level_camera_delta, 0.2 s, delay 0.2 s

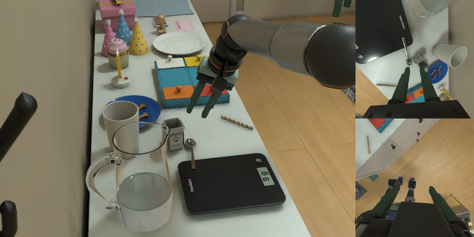R 444 406 1089, 0 100 0, 59 0 81, 80. L 39 538 792, -33 93 18, -94 -35 5, 26. Camera 679, -1 58 82, 100 1 0

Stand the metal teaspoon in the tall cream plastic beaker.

R500500500 L493544487513495476500
